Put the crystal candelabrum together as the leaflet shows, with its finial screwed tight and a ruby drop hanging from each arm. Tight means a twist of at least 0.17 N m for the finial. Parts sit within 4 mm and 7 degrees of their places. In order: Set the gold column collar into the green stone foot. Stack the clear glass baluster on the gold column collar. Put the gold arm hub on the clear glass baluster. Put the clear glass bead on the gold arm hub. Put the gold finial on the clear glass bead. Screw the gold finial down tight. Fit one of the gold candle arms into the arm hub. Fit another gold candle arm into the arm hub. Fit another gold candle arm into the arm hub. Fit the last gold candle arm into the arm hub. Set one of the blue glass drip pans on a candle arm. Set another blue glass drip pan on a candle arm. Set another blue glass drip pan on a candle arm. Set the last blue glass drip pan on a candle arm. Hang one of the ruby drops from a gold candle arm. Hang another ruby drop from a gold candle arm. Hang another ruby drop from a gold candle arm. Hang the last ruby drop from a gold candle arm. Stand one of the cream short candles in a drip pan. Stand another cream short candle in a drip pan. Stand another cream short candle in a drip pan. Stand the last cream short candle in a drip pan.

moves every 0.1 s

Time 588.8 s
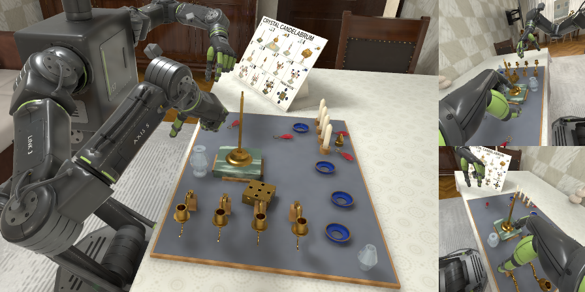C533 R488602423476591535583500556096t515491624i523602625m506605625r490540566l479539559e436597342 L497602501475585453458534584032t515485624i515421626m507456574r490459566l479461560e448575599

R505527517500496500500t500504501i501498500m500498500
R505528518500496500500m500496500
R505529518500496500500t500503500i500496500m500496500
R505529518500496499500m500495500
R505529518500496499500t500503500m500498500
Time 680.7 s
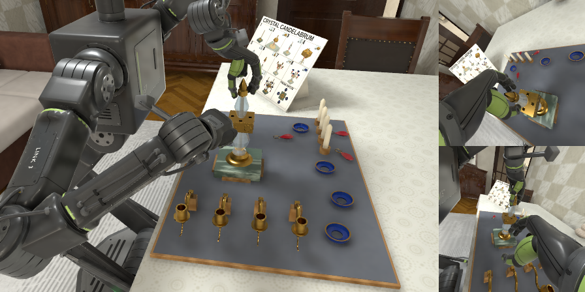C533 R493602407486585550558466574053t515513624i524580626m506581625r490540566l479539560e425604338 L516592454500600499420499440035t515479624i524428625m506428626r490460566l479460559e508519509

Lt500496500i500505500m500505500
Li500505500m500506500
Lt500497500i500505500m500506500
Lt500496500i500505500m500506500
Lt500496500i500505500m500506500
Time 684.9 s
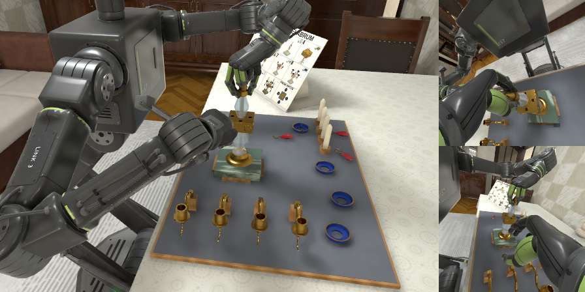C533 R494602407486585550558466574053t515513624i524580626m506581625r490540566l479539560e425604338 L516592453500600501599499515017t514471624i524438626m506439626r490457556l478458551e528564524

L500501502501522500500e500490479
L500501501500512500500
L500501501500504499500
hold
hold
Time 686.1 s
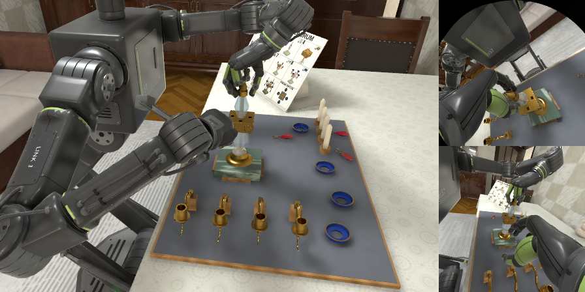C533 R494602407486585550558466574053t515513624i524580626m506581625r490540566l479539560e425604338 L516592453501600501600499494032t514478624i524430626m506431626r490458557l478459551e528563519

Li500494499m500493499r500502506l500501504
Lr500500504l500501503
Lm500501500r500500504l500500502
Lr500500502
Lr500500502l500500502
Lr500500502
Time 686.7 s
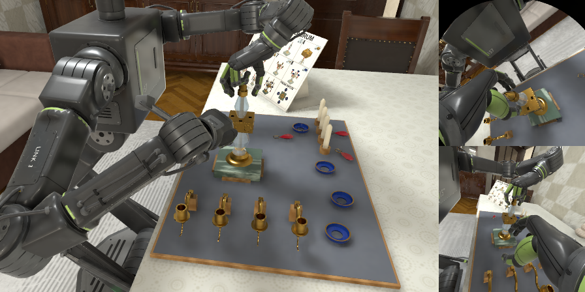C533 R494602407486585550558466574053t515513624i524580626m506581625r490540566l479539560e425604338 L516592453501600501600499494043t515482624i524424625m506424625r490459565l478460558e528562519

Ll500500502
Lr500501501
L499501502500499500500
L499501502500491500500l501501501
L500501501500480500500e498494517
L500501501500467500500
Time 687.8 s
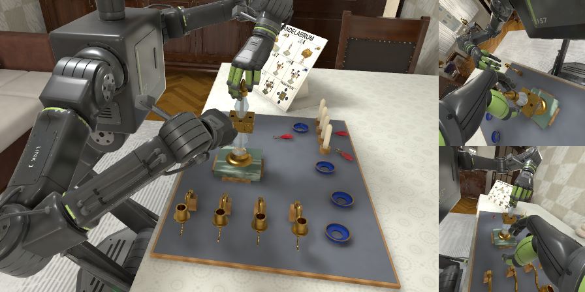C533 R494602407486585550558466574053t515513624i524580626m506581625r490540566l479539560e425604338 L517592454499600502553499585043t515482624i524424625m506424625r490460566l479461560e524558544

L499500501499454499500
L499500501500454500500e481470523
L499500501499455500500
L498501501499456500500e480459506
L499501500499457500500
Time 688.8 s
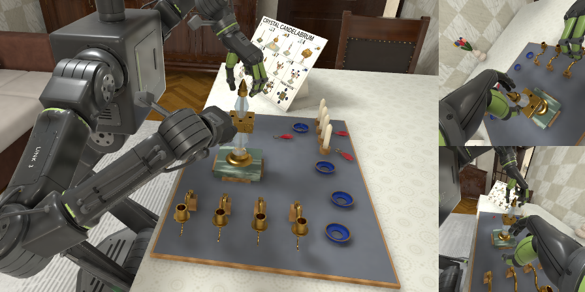C533 R493600407486585550558466574053t515513624i524580626m506581625r490540566l479539560e426603337 L517590454499600499411499545043t515482624i524424625m506424625r490460566l479461560e508524541

L499507501500453500500
L499507501500453500500
L499502501500453500500e486481453
L499501501500453500500
L499501501500459500500
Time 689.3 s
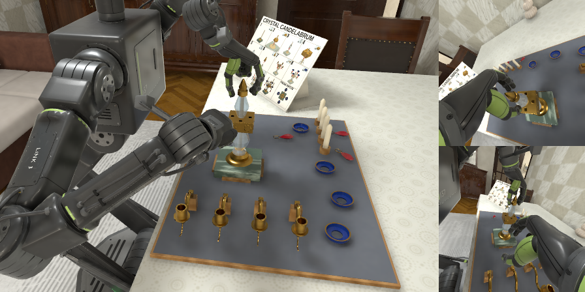C533 R493602407486585550558466574053t515513624i524580626m506581625r490540566l479539560e425604338 L516592454501600498408500461043t515482624i524424625m506424625r490460566l479461560e503513515

L500501501500468501500
L500501501500481501500
L500502501500493500500
L499502501500499500500
L499501501
Lt500499500m500501500
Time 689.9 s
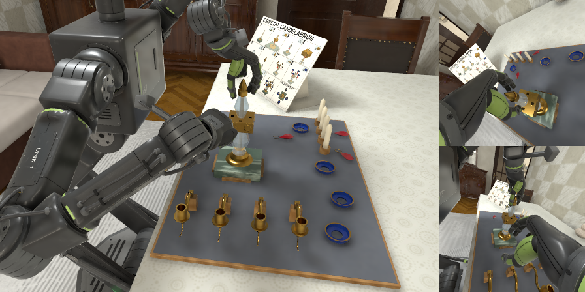C533 R493602407486585550558466574053t515513624i524580626m506581625r490540566l479539560e425604338 L516592454500600498420499440043t515482624i524424625m506424625r490460566l479461560e502513508

Lt500495500i500504500m500505500
hold
Lt500495500m500505500
Lt500496500i500503500m500505500
Lt500496500i500503500m500505500
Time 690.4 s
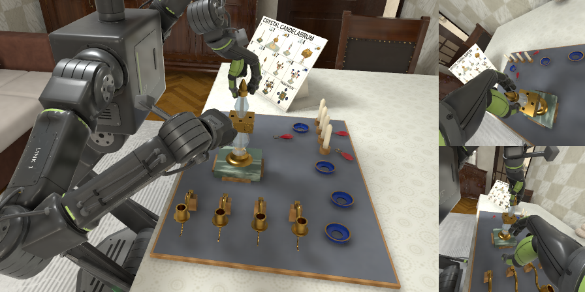C533 R493602407486585550558466574053t515513624i524580626m506581625r490540566l479539560e425604338 L516592454500600498420499441030t515476624i524429625m506432625r490460566l479461560e502513508

Lt500496500i500503501m500505500
Lt500496500i500503501m500505500
Lt500496500i500504500m500505500
Lt500496500i500506500m500505500
Lt500501500i500506500m501500500
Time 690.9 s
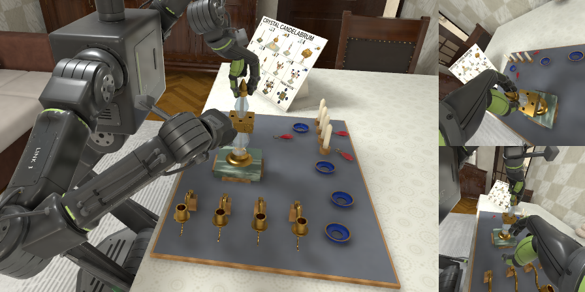C533 R493602407486585550558466574053t515513624i524580626m506581625r490540566l479539560e425604338 L516592454500600498420499441020t515472625i524436626m506437626r490460566l479461560e502513508

Li500506500
Lt500495499i500502499m500504499
Lt501488497i499505498m499507498r500500498l500499498
Lt501485496i499506497m499508497r500500497l501500497
Lr500500497l501500497
Lt501487497r500500497l500500497
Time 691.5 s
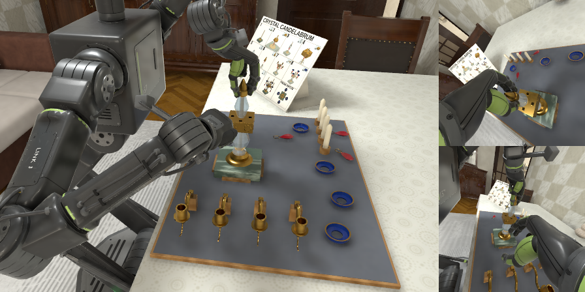C533 R493602407486585550558466574053t515513624i524580626m506581625r490540566l479539560e425604338 L516592454500600499420499441018t515470624i524437625m506438626r490460563l480461557e502513508

L500501501500502500500t501488497r500500497
L500501501500509500500r500500497l500500498
L499501501500517500500r500500497l500499498
L499501501500528500500e501498524
L500501501500536500500r500499498l500499498
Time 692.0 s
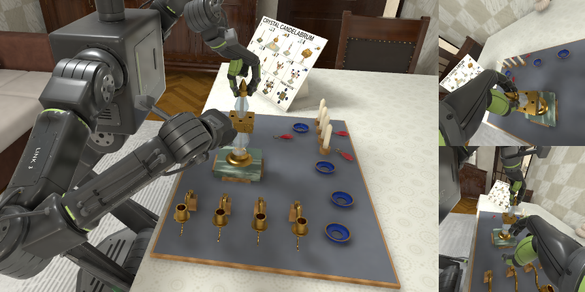C533 R493602407486585551558466574053t515513624i524580626m506581625r490540566l479539560e425604338 L516592454499600499407499463017t515470624i524437625m506438625r490460559l479460553e503513513

L500501501499539500500
L500501501499539500500e507509542
L500501501500539500500r500499499l500499499
L500500501500539500500
L500500501499539500500
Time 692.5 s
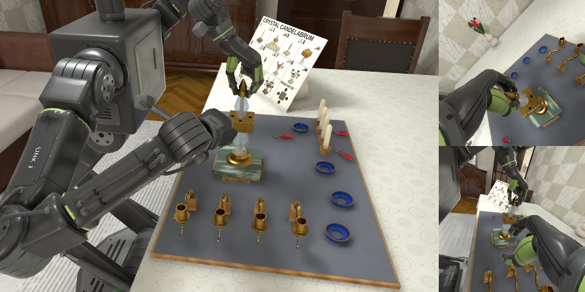C533 R493602407486585550558466574053t515513624i524580626m506581625r490540566l479539560e425604338 L517592454498600500406499534017t516470624i524437625m506439625r490459557l478459552e508521534

L499501501499539500500t499488497i498506499r499499499e504523541
L499501501500540500500
L500501502500540500500
L500501502499539500500
L500501502499539499500t499487496r500499499l500500499
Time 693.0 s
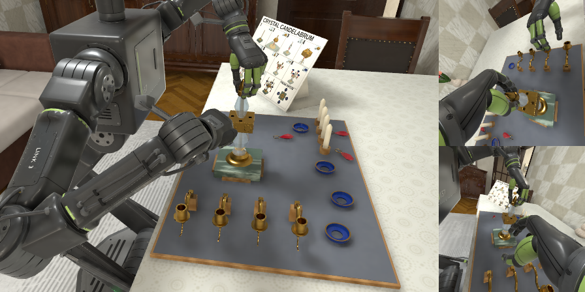C533 R493602407486585551558465574053t515513624i524580626m506581625r490540566l479539560e425604338 L517592454498600500454499589017t515470624i523437625m506439625r490458556l478458551e512536552

L500501501500540500500t500485496i499508498m500508497
L500502501500540500500t500483495m500509496e511525501
L499502501500540500500i499509497
L499502501500540500500
L499504501500540500500t499484495
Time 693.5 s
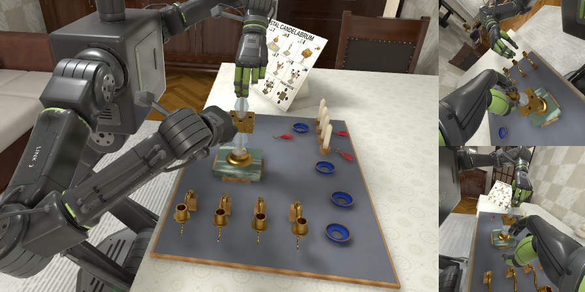C533 R494600407486585550558466574053t515513624i524580626m506581625r490540566l479539560e426603337 L517591454499600501525499597017t516469624i524437626m506439625r490457556l478458551e519551551

L499504501500540500500
L498503502500540500500e513512472
L499503502500540500500
L499504501500540500500t500485495i498508497
L499503502501540500500t500484495e509502463
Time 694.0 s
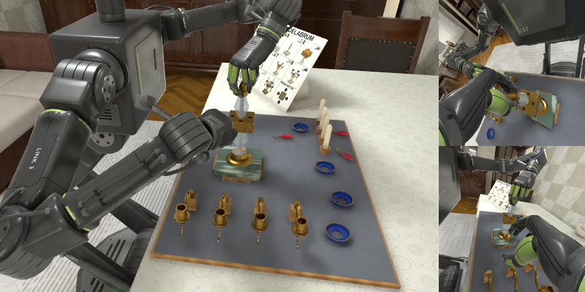C533 R494602407486585550558466574053t515513624i524580626m506581625r490540566l479539560e426604338 L517591453500600501584500555016t514469624i524438625m506439625r490457556l478458551e526560536

L499504501501540499500
L499504501501537499500i498508498
L499503502501530500500
L499503502501522500500e500496479
L499503502501512499500
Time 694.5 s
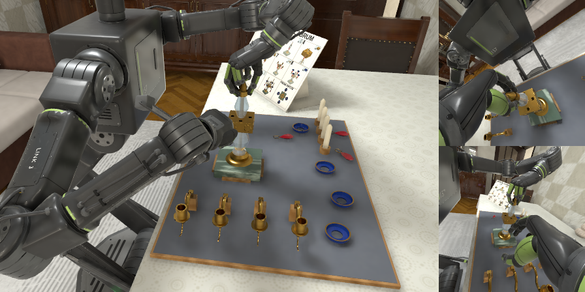C533 R494602407486585550558466574053t515513624i524580626m506581625r490540566l479539560e426604338 L516591453500600501600500497016t514470624i524438625m506439625r490457556l478458551e528561520

hold
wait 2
Lt500488497i499506499m500506498
Lt500497499i500502499m500502499
Lt500501500i500499500m500499500
Lt500503500i500496500m500497500
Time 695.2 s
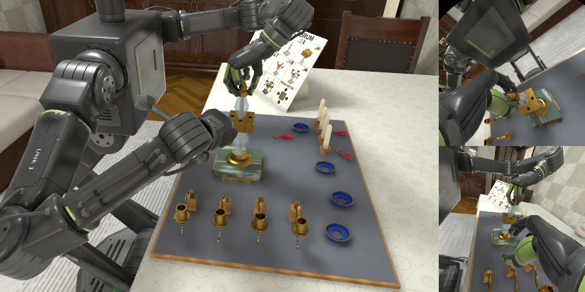C533 R494602407486585550558466574053t515513624i524580626m506581625r490540566l479539560e426604337 L516591453500600501600500494019t514471624i524436625m505437625r490457556l478458551e528560519

Lt500505500i500494500m500494500
Lt501512500i499487500m500486500r500501502l500501501
L499502501t501509500i499491500m501487500r500502506l501502505
Lm501493500r500501505l501501504
Lt500501500m501500500r500503504l501501506
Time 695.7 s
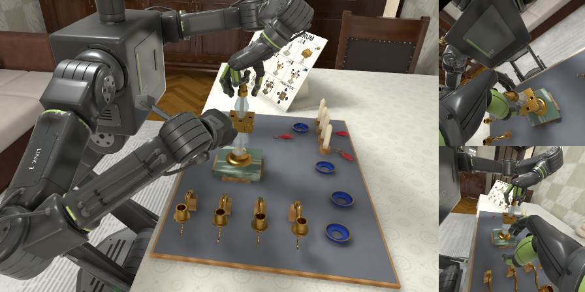C533 R494602407486585550558466574053t515513624i524580626m506581625r490540566l479539560e426604337 L516592453501600502600499494043t515482624i523425625m506423625r490459561l478460555e528561519

Lr500502504
Ll500501504
Ll500500502
Lr500499501
Lr500499501
Lr500499501
L499500501499498500500
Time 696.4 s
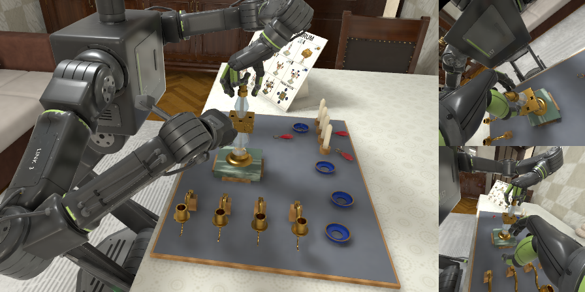C533 R494602407486585550558466574053t515513624i524580626m506581625r490540566l479539560e426604337 L516592453501600502600499494042t515482624i523425625m507425625r490460565l479461560e528561519

L499500501499489500500r500500501
L499501502500479500500
L500501502500467500500e497494529
L499501502500458500500
L499501501500453500500e491490542
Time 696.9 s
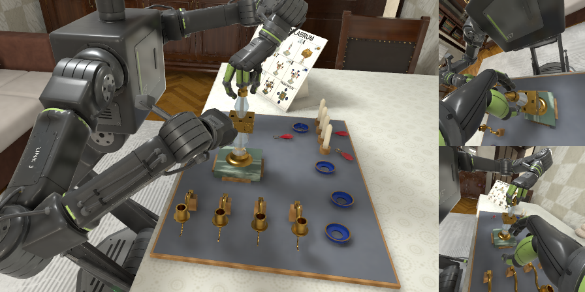C533 R494602407486585550558466574053t515513624i524580626m506581625r490540566l479539560e425604338 L516592454500600502588499548042t515482624i523425625m507425625r490460566l479461560e527560531

L499502501499453500500
L499500501499453500500e485483538
L499500501500453500500
L499500501499453500500
L499501501499454499500e479469522
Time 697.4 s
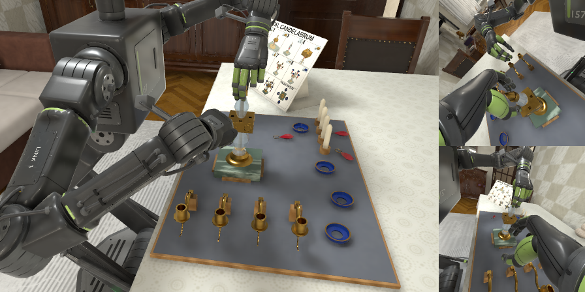C533 R494602407486585551558466574053t515513624i524580626m506581625r490540566l479539560e425604338 L517592454499600501520499598042t515482624i523425625m507425625r490460566l479461560e519552550

L499501502499456500500e478460513
L499500501500458500500
L499505501500459500500e481459495
L499509501500460500500
L500507500499458500500
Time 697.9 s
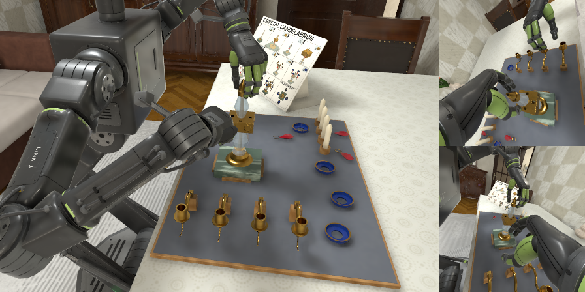C533 R493600407486585550558466574053t515513624i524580626m506581625r490540566l479539560e426603337 L517590454498600500446499584042t515482624i523425625m507425625r490460566l479461560e509531551

L500507500500455500500
L500507501500453500500e488464459
L500507501500453500500
L499507500500453500500
L500508500500453500500e487478448
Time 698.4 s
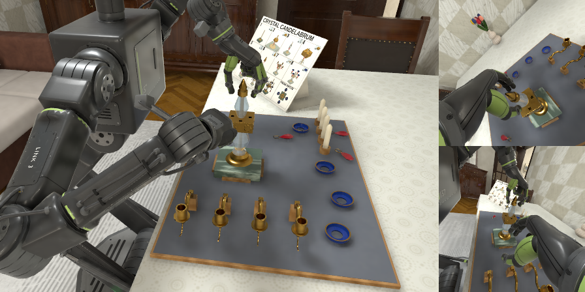C533 R493602407486585550558466574053t515513624i524580626m506581625r490540566l479539560e425604338 L516592454499600499401499513042t515482624i523425625m507425625r490460566l479461560e503515530

L500503501500453500500
L499501501500453500500
L499501501500458500500
L499501501500468500500e490496473
L500501502500480500500
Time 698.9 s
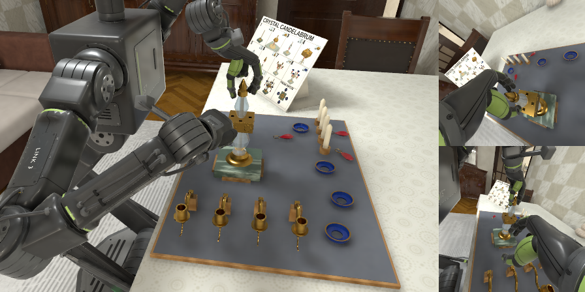C533 R493602407486585550558466574053t515513624i524580626m506581625r490540566l479539560e425604338 L516592454501600498417500444042t515482624i523425625m507425625r490460566l479461560e498510508

L500501502500491501500
hold
hold
hold
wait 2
L500502500
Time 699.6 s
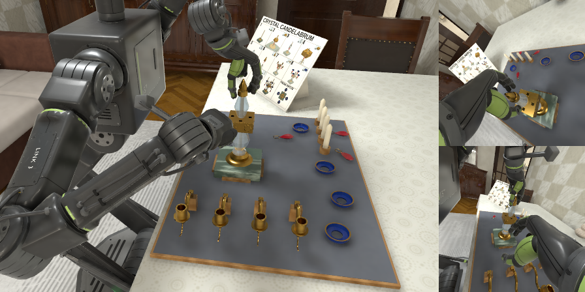C533 R493602407486585550558466574053t515513624i524580626m506581625r490540566l479539560e425604338 L516592454500600498420499440042t515482624i523425625m507425625r490460566l479461560e497510507

hold
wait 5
Lt500495500i500505500m500505500
hold
Lt500495500i500505500m500505500
Lt500496500i500505500m500505500
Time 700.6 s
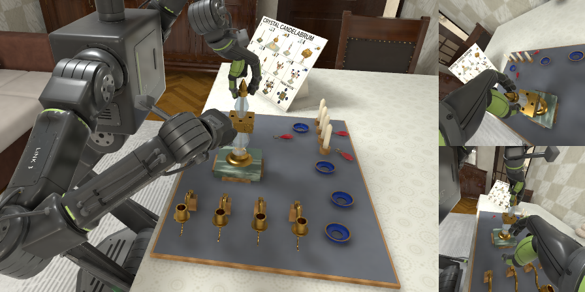C533 R493602407486585550558466574053t515513624i524580626m506581625r490540566l479539560e425604338 L516592454500600498420499440033t515477624i523430625m507430625r490460566l479461560e498510506

Lt500496500i500505500m500505500
Lt500495500i500505500m500505500
Lt500495500i500505500m500505500
Lt500495500i500505500m500505500
Lt500500499i500505500m500501500
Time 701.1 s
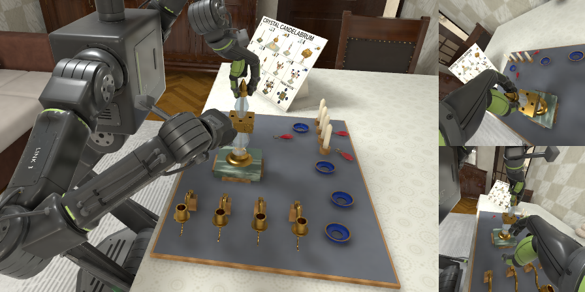C533 R493602407486585550558466574053t515513624i524580626m506581625r490540566l479539560e425604338 L516592454500600498420499440020t515472625i523438626m507436626r490460566l479461560e498510506

Lt500498499i500501499m500502499
L499502501t501491498i500503499m500505498r500500499l500500499
Lt501485496i499505498m499508497r500500497l501500497
Lm499507497
Lt501487497i499506498r500500497l501499497
Lm500508497r500500497
Lr500500497l500500498
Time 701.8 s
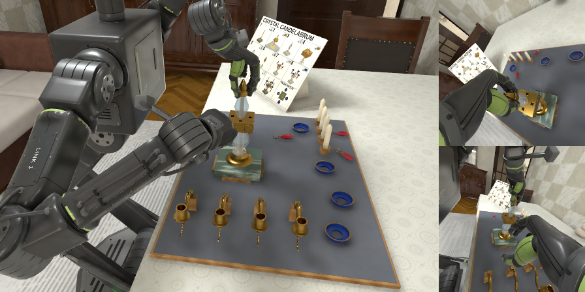C533 R493602407486585550558466574053t515513624i524580626m506581625r490540566l479539560e425604338 L516592454500600498420499440018t515470624i524439625m506437625r490460562l479460556e498510506

Lt501487496r500500497l500500498
L500501502500505500500t501486496i499506498l500500498
L500501502500512500500r500499497l500499498
L499501502500522499500t501485496l500499498
L499501501500532500500
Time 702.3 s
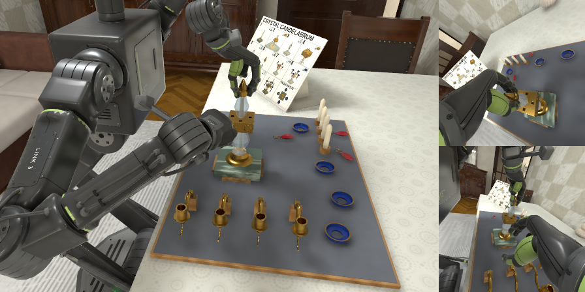C533 R493602407486585551558465574053t515513624i524580626m506581625r490540566l479539560e425604338 L516592454500600499410499456017t516470624i524439625m506437625r490459558l479459552e498510510

L500501501500538500500i499507498m500508497r500499499l500499499e505502535
L500501502500539500500t499487496i499506498l500499499
L500501502500539500500t499485495i499507498r500499499
L500501501499539500500t498483495i498508498m499509497r499499499
L500501501499540500500r499499499e508518544
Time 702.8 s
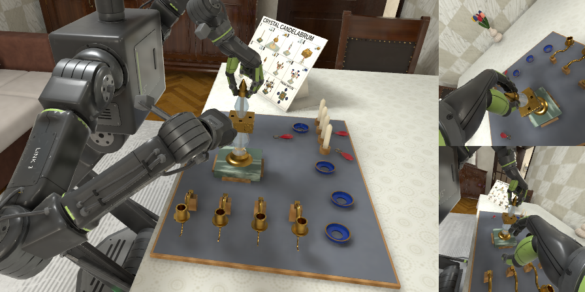C533 R493602407486585551558465574053t515513624i524580626m506581625r490540566l479539560e425604338 L516592454499600499403499526017t517470624i524439625m506437626r490458556l478458551e504516531

L500501501500540500500m499509496r500499499
L500501502500539500500
L500501502499539500500
L500501501499540500500
L501501501499540500500e507528522
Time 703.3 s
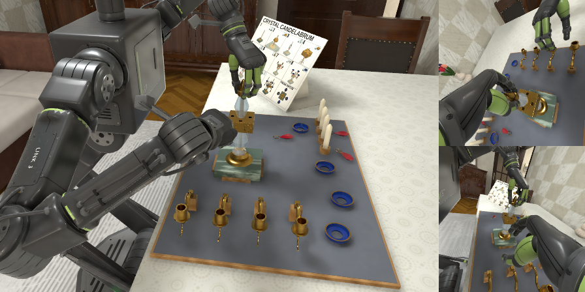C533 R493602407486585550558466574053t515513624i524580626m506581625r490540566l479539560e425604338 L517592454499600500446499584017t516470624i523439625m506438625r490457556l478458551e509530550

L501501501500539500500
L501501501500539501500
L501501501500540501500
L501501501499540501500
L501501501499540501500t497484495i499508497e516525486
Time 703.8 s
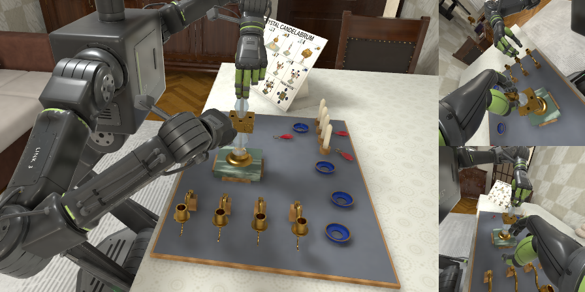C533 R493602407486585550558466574053t515513624i524580626m506581625r490540566l479539560e425604338 L517592454499600501516499599017t516470624i523439626m506438625r490457556l478458551e517547552

L501501501500540500500
L501501500500540500500
L501504500499539501500e514514470
L500502500500539501500
L501503499500540500500
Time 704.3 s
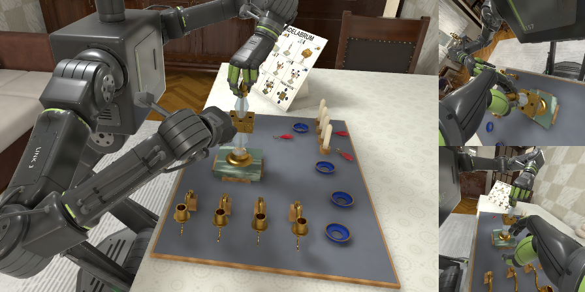C533 R493600407486585550558466574053t515513624i524580626m506581625r490540566l479539560e426603337 L516591454500600502578499562017t515470624i524439625m506437626r490457556l478458551e524556539

L500504500500540500500e509504462
L500504500500540500500
L500504500500535500500
L500504500500528500500e502499473
L500503500501518500500
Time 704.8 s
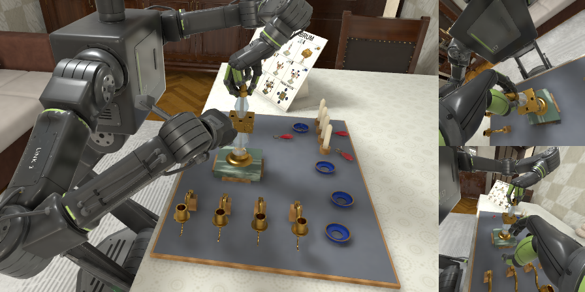C533 R493602407486585551558466574053t515513624i524580626m506581625r490540566l479539560e425604338 L516591454501600501600499501017t515469624i524439625m506437625r490457556l478458551e528559522

L500503499501508500500
hold
hold
Lt499492498i499504499m500505498
Lt501500500i500500501m500501500
Lt500502500i500498500m500498500
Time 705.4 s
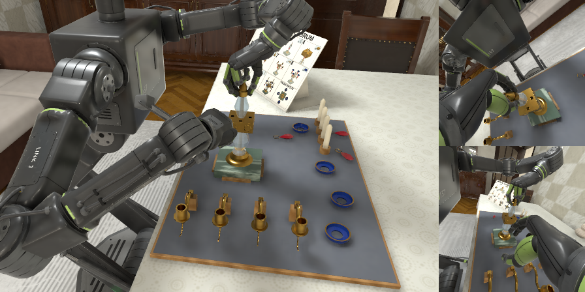C533 R493602407486585550558466574053t515513624i524580626m506581625r490540566l479539560e425604338 L516592454501600501600499494018t515470624i524438626m506436626r490457556l478458551e528559520

Lt500504500i500496500m500496500
L499502501t499510500i500490499m500490500r500501502l500501501
Lt499511500i500487499m500489500r500502506l501503503
Lt500507500i500491500m500493500r500501505l500501504
Li500497500m501498500r500501503l500501503
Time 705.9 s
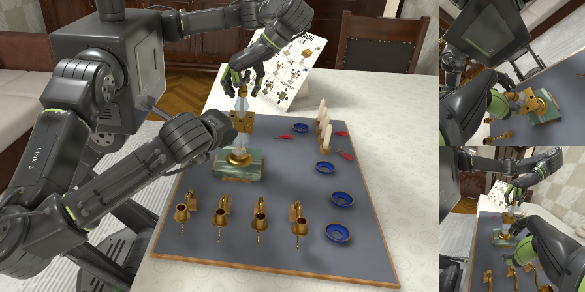C533 R494602407486585550558466574053t515513624i524580626m506581625r490540566l479539560e425604338 L517592453501600501600499494042t515481624i524424625m506424626r490459560l479460554e528559520

L499500501r500500502l500499504
Lr500500502
Lr500500502l500500502
Lr500500502l500500501
Lr500500502
Lr500500502l500500501
Ll501501502
Lr500500501
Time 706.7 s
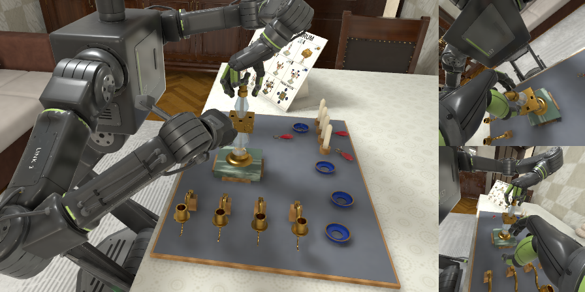C533 R494602407486585550558466574053t515513624i524580626m506581625r490540566l479539560e425604338 L516592453501600502600499494043t515482624i524424625m507424626r490459565l479460559e528559520

hold
L498501502
hold
hold
hold
L500501501500490500500
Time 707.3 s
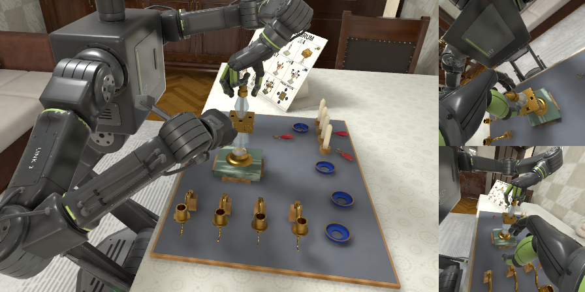C533 R494602407486585550558466574053t515513624i524580626m506581625r490540566l479539560e425604338 L516592454501600502600499494043t515482624i524424625m507424626r490459566l479461560e528559520

L500501501500479500500
L499501502500467500500e496493529
L499501502499458500500
L499500502499454500500e490489542
L499500502499453500500
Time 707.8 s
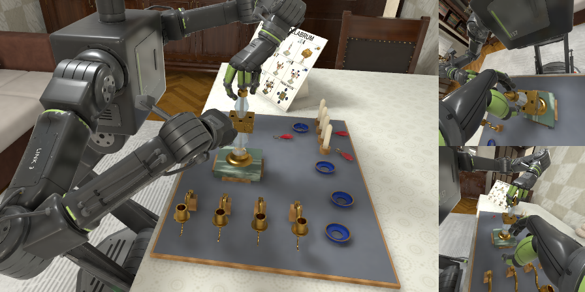C533 R494602408486585550558466574053t515513624i524580626m506581625r490540566l479539560e426604338 L517592454500600502584499554043t515482624i524424625m507424626r490459566l479461560e525557536

L499500501500453500500
L499501500500453500500e483478533
L499501501499454500500
L499500501499454499500
L499501501499456499500e476460513
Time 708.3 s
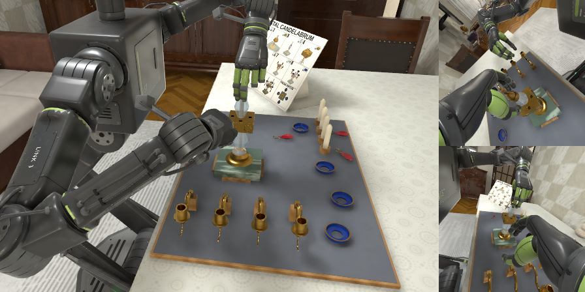C533 R494602407486585550558466574053t515513624i524580626m506581625r490540566l479539560e425604338 L517592454499600502513499599043t515482624i524424625m507424626r490459566l479461560e517547552

L498500501499458500500e474452503
L499505501500459500500
L499508501500459500500
L499508501500458500500
L499507501499457500500e484464470
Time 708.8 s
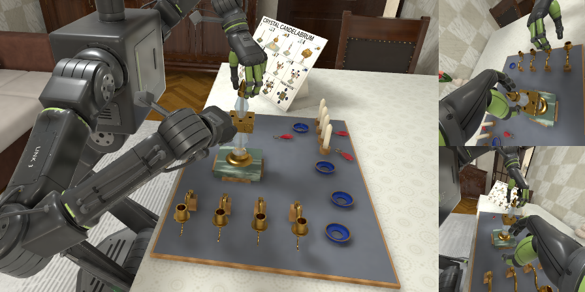C533 R493600407486585550558466574053t515513624i524580626m506581625r490540566l479539560e426603337 L517590454499600500440499580043t515482624i524424625m507424626r490459566l479461560e505524548

L500507500499456500500
L500507500500454500500e485469454
L499507501500453500500
L499507501500453500500e484478448
L499503501500453501500
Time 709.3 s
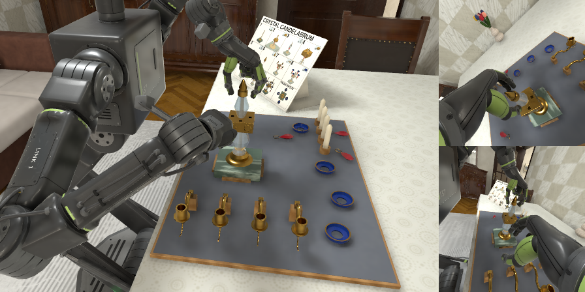C533 R493602407486585551558466574053t515513624i524580626m506581625r490540566l479539560e425604338 L516592455499600499400500508043t515482624i524424625m507424626r490459566l479461560e498509524

L500501501500453500500
L500501501500457500500e487494460
L500501500500466500500
L499501501500477500500e500503484
L499501501500489500500
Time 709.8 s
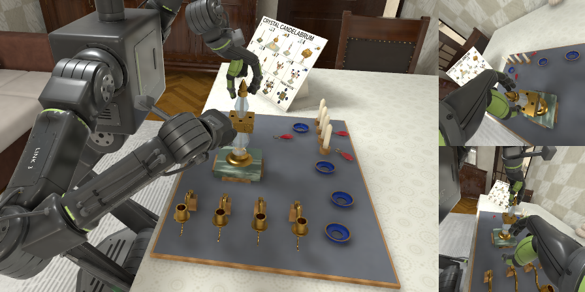C533 R493602407486585550558466574053t515513624i524580626m506581625r490540566l479539560e425604338 L516592454501600499418500442043t515482624i524424625m507424626r490459566l479461560e494507505

hold
hold
hold
L500502501
hold
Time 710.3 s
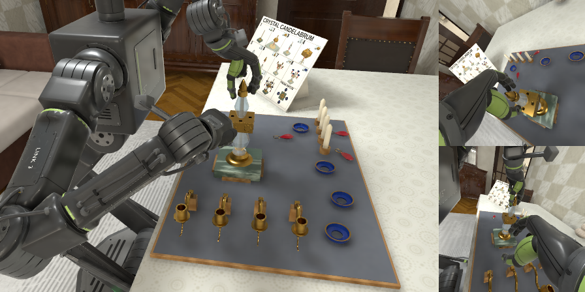C533 R493602407486585550558466574053t515513624i524580626m506581625r490540566l479539560e425604338 L516592454501600499420500440043t515482624i524424625m507424626r490459566l479461560e494508505

hold
hold
Lt500495500i500504500m500506499
hold
Lt500495500i500504500m500505500
Lt500496500i500504500m500504500
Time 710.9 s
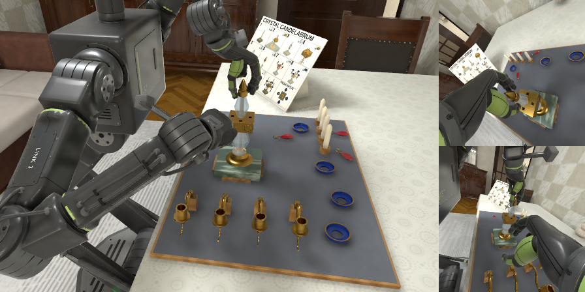C533 R493602407486585550558466574053t515513624i524580626m506581625r490540566l479539560e425604338 L516592454501600499420500440032t515477624i524429625m507430625r490459566l479461560e494508505

Lt500496500i500504500m500504500
Lt500496500i500504500m500505500
Lt500496500i500504500m500505500
Lt500495500i500504500m500505500
Lt499500500i500504500m500505500
